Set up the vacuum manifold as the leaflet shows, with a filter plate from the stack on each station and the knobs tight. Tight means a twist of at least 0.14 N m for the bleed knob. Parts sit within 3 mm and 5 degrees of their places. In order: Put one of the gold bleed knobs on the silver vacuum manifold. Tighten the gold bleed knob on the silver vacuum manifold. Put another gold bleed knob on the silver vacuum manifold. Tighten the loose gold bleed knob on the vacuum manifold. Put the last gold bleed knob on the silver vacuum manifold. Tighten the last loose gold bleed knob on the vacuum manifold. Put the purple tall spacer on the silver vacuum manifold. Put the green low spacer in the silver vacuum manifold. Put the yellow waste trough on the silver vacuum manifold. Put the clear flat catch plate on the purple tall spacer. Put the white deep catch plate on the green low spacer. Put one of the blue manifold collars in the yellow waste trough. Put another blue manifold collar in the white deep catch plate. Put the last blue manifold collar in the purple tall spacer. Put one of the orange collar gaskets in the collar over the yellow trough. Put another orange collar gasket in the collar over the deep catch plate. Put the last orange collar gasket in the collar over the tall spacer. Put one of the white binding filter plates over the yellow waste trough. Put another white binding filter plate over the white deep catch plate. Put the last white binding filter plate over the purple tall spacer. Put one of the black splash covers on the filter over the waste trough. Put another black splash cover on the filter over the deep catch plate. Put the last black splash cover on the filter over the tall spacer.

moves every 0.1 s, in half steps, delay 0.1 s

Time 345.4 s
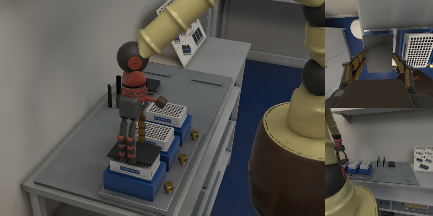C532 R486680484502600494531505595089e569550511

hold
hold
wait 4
R503498499498498499500
R502500497
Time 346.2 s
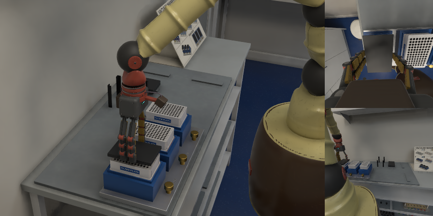C532 R486680485502600494531505595089e569550511

R502502497
R503502499
R503504502
R503504502
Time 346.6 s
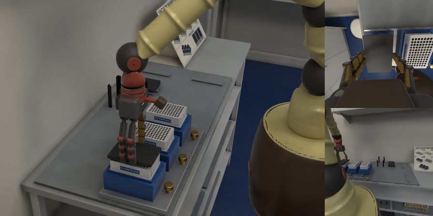C532 R486682484503600494530505595089e568551511

R503504499
R504502498
R504502498502500501500
R503504499505500503500
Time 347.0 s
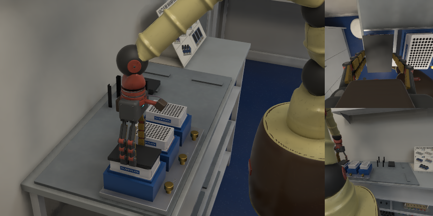C532 R486683484503600494530505595089e567551510

R503506499507500504500
R504506500505500503500
R503504502506500501500
R503504502
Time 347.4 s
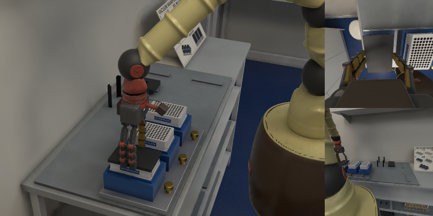C532 R486685483501600498530502595089e567552509

R502502501503500502500
hold
hold
R503498502
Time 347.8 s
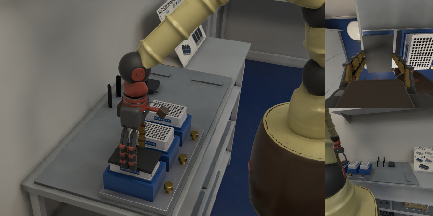C532 R486685483500600500530500595089e567552508

hold
R503498502500500500514
R503498502500500500512
hold
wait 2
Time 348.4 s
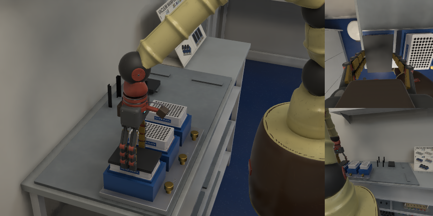C532 R486685483500600500530500595091e567552508

R502498501
hold
hold
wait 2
R502484504
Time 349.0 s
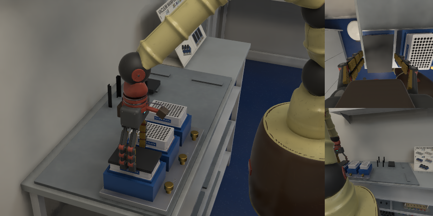C532 R486686483500600500530500595101e567552508

R501468510500500500505
R501446522
R503436534
R501442552
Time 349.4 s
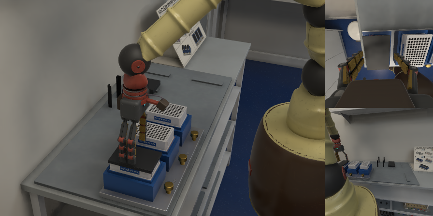C532 R486677487500600500530500595105e571548511

R504460568
R501484584
R497496594500500500500
R497504606
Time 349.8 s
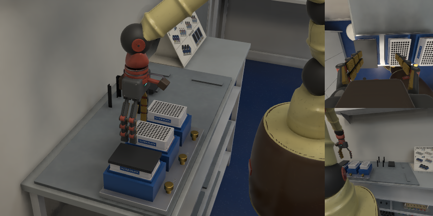C532 R486673502500600499530500595106e574546518

R499504611
R502504613
R503506611
R502506613
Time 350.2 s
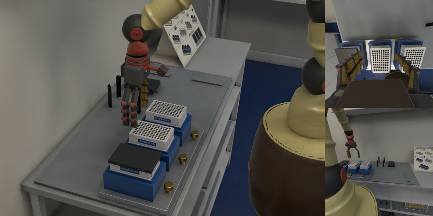C532 R486674525500600499530501595106e574546526

R499506614
R498506616
R498508616
R500510617
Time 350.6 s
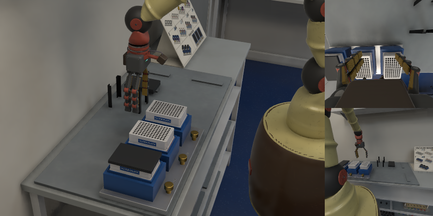C532 R485676548500600499530501595106e572547535

R501508615
R501504615
R502506613
R501508612
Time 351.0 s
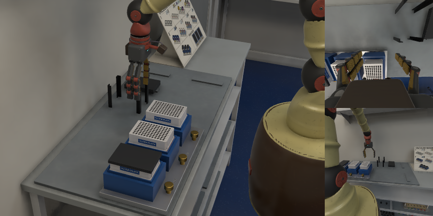C532 R485678571500600499530501595106e569550545

R501510612
R499508614
R499508614
R502508610
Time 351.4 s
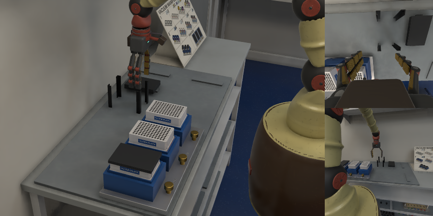C532 R485681594500600499530501595106e566555556

R501508608
R500510609
R499514611
R502528606502502501500
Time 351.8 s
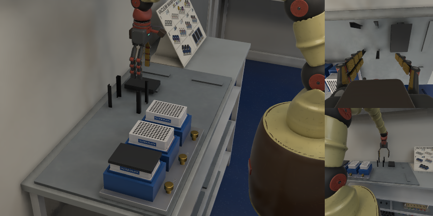C532 R485683617500600499530501595106e563562568

R504544595
R502560578
R501570564
R500570547
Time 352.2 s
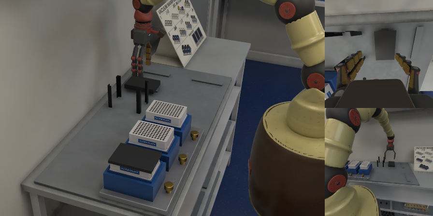C532 R485695634500600498531501595106e558574580

R499562532
R498542515
R500524504
R501506498
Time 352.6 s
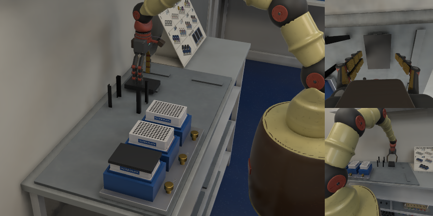C532 R485705640500600499531501595106e556581584

hold
hold
hold
hold
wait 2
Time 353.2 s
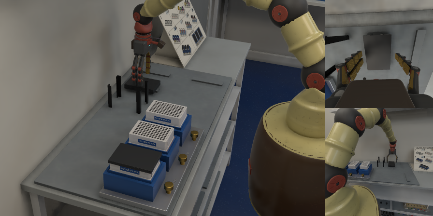C532 R485706639500600499531501595106e556581584

R501496494
hold
R501496494
hold
hold
